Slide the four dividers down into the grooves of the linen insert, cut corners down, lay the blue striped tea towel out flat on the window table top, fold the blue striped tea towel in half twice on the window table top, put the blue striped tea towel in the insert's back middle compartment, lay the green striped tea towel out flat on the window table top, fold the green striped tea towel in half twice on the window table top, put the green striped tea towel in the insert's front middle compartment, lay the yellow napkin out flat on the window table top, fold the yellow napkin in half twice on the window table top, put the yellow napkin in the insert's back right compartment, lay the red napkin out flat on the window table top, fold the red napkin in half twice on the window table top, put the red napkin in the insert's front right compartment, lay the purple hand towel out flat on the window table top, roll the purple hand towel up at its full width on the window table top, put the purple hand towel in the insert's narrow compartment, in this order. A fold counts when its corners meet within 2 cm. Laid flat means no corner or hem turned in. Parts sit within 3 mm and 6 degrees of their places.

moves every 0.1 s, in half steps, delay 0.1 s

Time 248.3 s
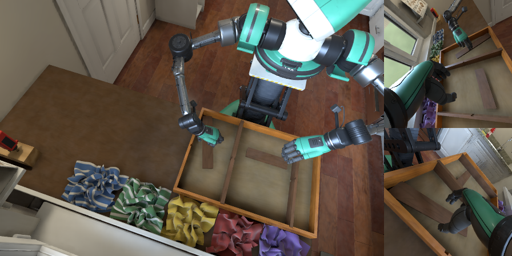C561 R544747370501600500600499496065t515507625i523587626m506587625r490540566l479539560e509681447 L615695335499600500600501502049t515485624i521421625m504421625r488420622l472418609e717666361

R499512502
R500512500
R500510500
R502510501
R499510502
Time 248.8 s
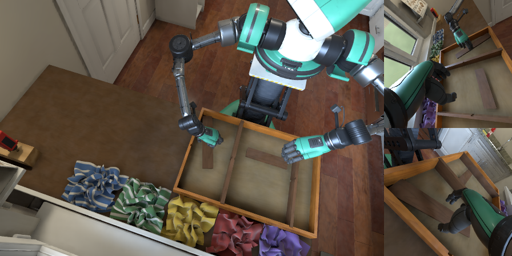C561 R544750370501600500600499496065t515507625i523587626m506587625r490540566l479539560e509682447 L615695335499600500600501502049t515485624i521421625m504421625r488420622l472418609e717666361

R499510502
R500506500
hold
hold
hold
R500502500
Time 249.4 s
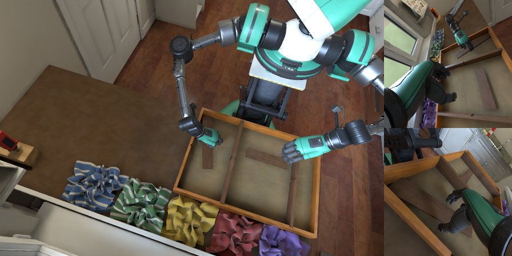C561 R544752370501600500600499496065t515507625i523587626m506587625r490540566l479539560e510683447 L615695335499600500600501502049t515485624i521421625m504421625r488420622l472418609e717666361

R500504500
R500506500
R501506502
R501506502
R499506502
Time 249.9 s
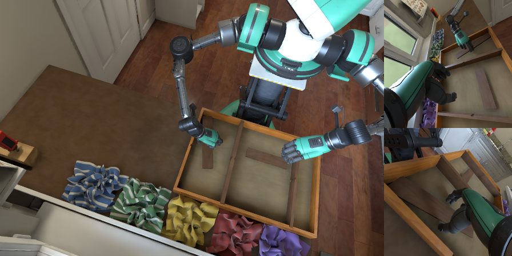C561 R544753371501600500600499496065t515507625i523587626m506587625r490540566l479539560e510683447 L615695335499600500600501502049t515485624i521421625m504421625r488420622l472418609e717666361

R500506500
R500506500
R502506501
R500508500
R500500500
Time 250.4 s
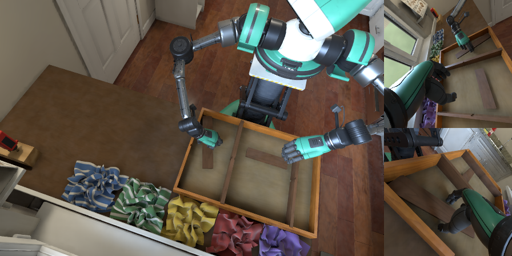C561 R544754371501600500600499496066t515506625i523587626m506587625r490540566l479539560e510684447 L615695335499600500600501502049t515485624i521421625m504421625r488420622l472418609e717666361

hold
hold
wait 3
Rt500502500i500499500m500498500
Rt500507500i500493500m500492500
R500502500t500511500i500489500m500488500
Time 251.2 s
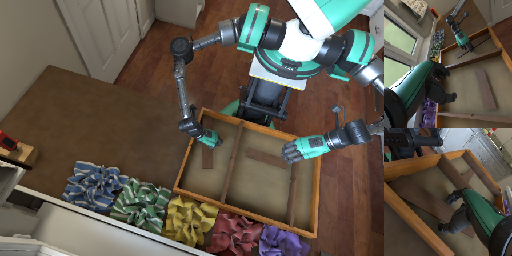C561 R544754370501600500600499496066t515507625i523587626m506587625r490540566l479539560e510684447 L615695335499600500600501502049t515485624i521421625m504421625r488420622l472418609e717666361

R499504502t500511500i500489500m500488500
Rt500511500i500495500m500495500
Rt500510500i500494500m500502500
R502506501t500503499i500497499m500497499
Rt501516497i500491498m500490497r500500498l500500498
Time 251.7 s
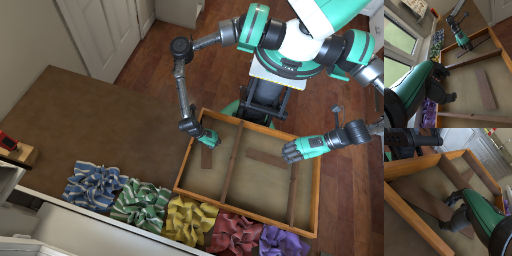C561 R544754371500600500600500496048t515513625i523576626m506577625r490540566l479539560e510684447 L615695335499600500600501502049t515485624i521421625m504421625r488420622l472418609e717666361

R502504501t502528494i499485497m499485496r500500497
Rt502533492i499484496m499486496r500500497l501500497
Rt502535491i498483496m499484495r500500497
R501504502i498482496r500500497l501501497
Rr500500497
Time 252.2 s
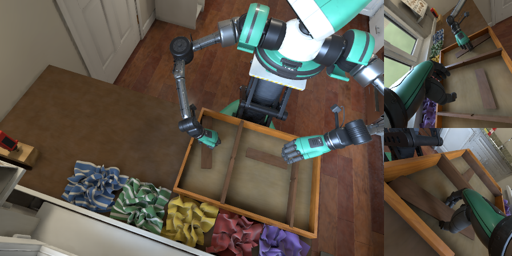C561 R544754370501600500600499496044t515514624i524573625m506573625r490540562l479539556e510684447 L615695335499600500600501502049t515485624i521421625m504421625r488420622l472418609e717666361

Rr500500497l500500498
R500506500t503532492i499484496m500486496r500501497l500500498
Rt502530494i499485497l500500498
Rt502528494i499486497m500487497r500501498l500501498
R501504502t502527495m499488497
Rt501525495i499487497r499501499l500501499
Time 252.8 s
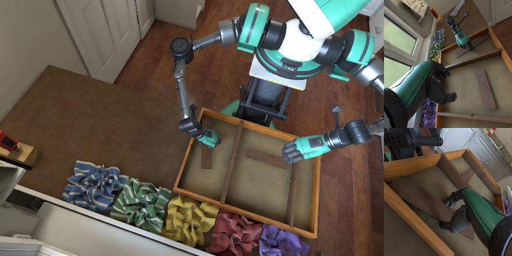C561 R544754370501600500600499496044t515514624i524573625m507573625r490541557l479541552e510684447 L615695335499600500600501502049t515485624i521421625m504421625r488420622l472418609e717666361

Rt501524496i499488498m500489497l500501499
Rr500501499
Rt502525496r500501499
Rt502526495r500501499
R500500500
R500498500
R500496500t502528494i498487497m499488496
R501490498
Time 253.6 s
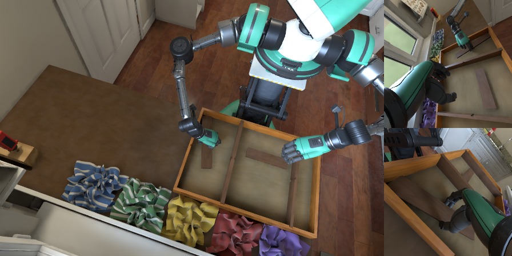C561 R544754370501600500600499496044t515513624i524573626m507573625r490543556l478542551e510684447 L615695335499600500600501502049t515485624i521421625m504421625r488420622l472418609e717666361

R501484496
R502480494
R502480492
R502484494
R501488496
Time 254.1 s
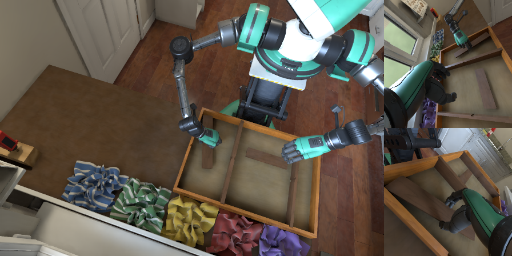C561 R544750369501600500600499496044t515514624i523573626m506573625r490543556l478542551e510683446 L615695335499600500600501502049t515485624i521421625m504421625r488420622l472418609e717666361

hold
hold
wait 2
R501484498 L500500500500502500500
R502468494500502500500
R503454490500508500500 L501498502500504500500
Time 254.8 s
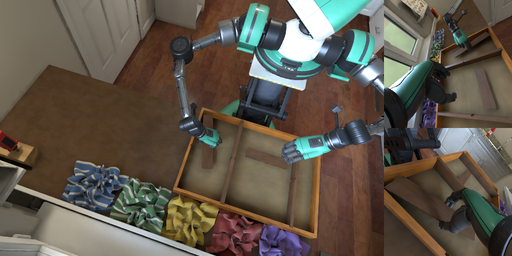C561 R545748369501600500600499496044t515514624i523573626m506573625r490543556l478542551e510683446 L615695335499600500600501502049t515485624i521421625m504421625r488420622l472418609e716666361

R503450488500514500500 L501498502500506500500
R504456487500524500500 L502500501500506500500
R505468489500532500500 L500500500500504500500
R505478489500536500500 L500500500500504500500
R505484489500538500500t501527495
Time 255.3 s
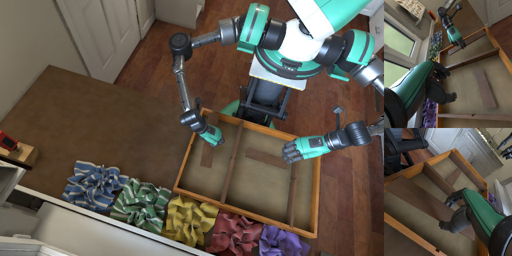C561 R545738366501600500598499480044t515514624i523573626m506573625r490543556l478542551e508680448 L616695335499600500600501498049t515485624i521421625m504421625r488420622l472418609e716666361

R505488489500538500500 L501498498500504500500
R507490490500538500500
R507490490500538500500 L500498500500504500500
R507490490500538500500e496484515 L500500500
R507490491500536500500 L498500499500504500500
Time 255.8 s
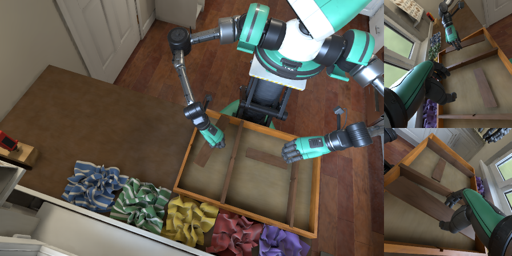C561 R547735362500600500584500445044t515513624i523573626m506573625r490543556l478542551e507677454 L615695335499600500600501494049t515485624i521421625m504421625r488420622l472418609e715666361

R509490492500536500500 L498500499500504500500
R509494492500538500500
R509492492500538500500 L500498500500504500500
R510492493502538501500
R510492493502538501500 L500498500500504500500
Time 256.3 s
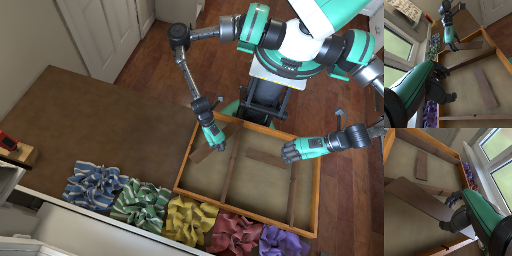C561 R549733360500600500564500423044t515513624i523573626m506573625r490543556l478542551e506675456 L615695335500600500600500491049t515485624i521421625m504421625r488420622l472418609e715666360

R513494491504538501500 L498498499
R513494491504536501500 L498498499500504500500
R514494494504536501500
R514492494502538501500 L498498501500504500500
R517492492502538501500
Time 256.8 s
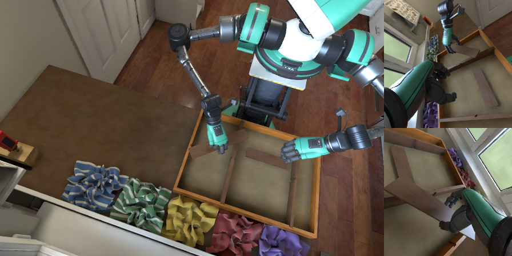C561 R552731358500600504532503405044t515513624i523573626m506573625r490543556l478542551e507675454 L615695334500600500599500488049t515485624i521421625m504421625r488420622l472418609e714667360

R515494490502538501500 L498496501500504500500
R515494490504538501500e504504472 L498496499500504500500
R513494491504538501500e505504468 L498498499500504500500
R515494492504536501500t502526495e507506469 L498498499500504500500
R514494494504536499500 L496498501
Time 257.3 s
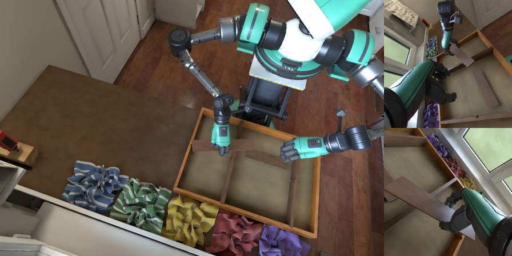C561 R556730356501600506501506400044t515513624i523573626m506573625r490543556l478542551e508676449 L614695335500600500599500485049t515485624i521421625m504421625r488420622l472418609e713667359

R515494492507536498500 L494496500500504500500
R513496491509536496500 L494500500500504500500
R513494489510536494500 L494498498500504500500
R515494492510534493500 L494500498
R509496496507520496500 L498500501500502500500
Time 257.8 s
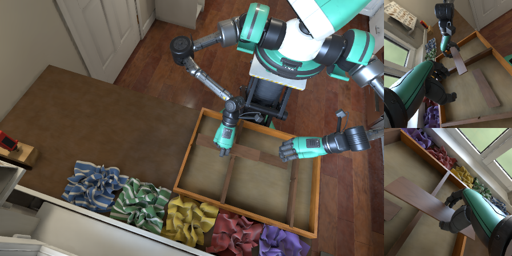C561 R560729353507599512467513407044t515513624i523573626m506573625r490543556l478542551e511679438 L613694334500600500598500481049t515485624i521421625m504421625r488420622l472418609e710667359

R504498499502508499500 L499498502
hold
hold
R504498499505512495500 L496500501500502500500
R510496494511524491500 L494500500
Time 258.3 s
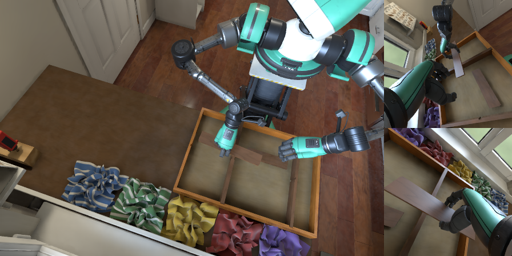C561 R561729353510599513461516409044t515513624i523573626m506573625r490543556l478542551e512680437 L612694334500600500598500480049t515485624i521421625m504421625r488420622l472418609e710667358

R515494492514530487500 L492500500500504500500
R514494494515532485500 L492500500
R514496496515532485500e511498474 L491498502500504500500
R512496495515530483500 L491498502
R512496495517530484500 L491498502498504499500
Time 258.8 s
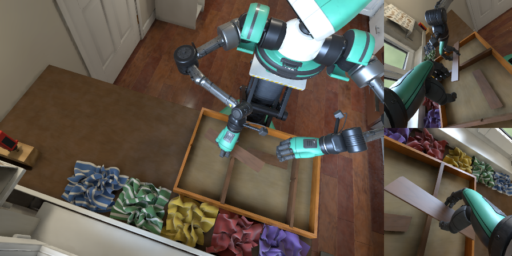C561 R564728352525595520442531425044t515513624i523573626m506573625r490543556l478542551e515681430 L610694334500600500597500478049t515485624i521421625m504421625r488420622l472418609e708667358

R514498496517530484500 L489500501
R514498496515530485500 L489502501500504500500
R512498495515530485500 L489502501
R514498496515530483500 L489500503500504500500
R513498498516530482500 L487500502
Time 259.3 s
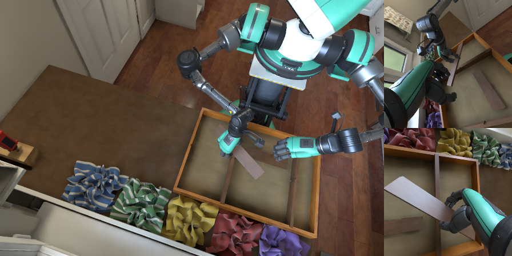C561 R568727351544587523430549448044t515513624i523573626m506573625r490543556l478542551e518682425 L608694335500600500597500475049t515485624i521421625m504421625r488420622l472418609e705667357

R513500498514528481500 L485502502500502500500
R512498495512528480500 L485504502500502500500
R513500498510528478500 L482504503
R513498499507526475500 L482506503499502502500
R513500499506524473500 L481508503499504502500
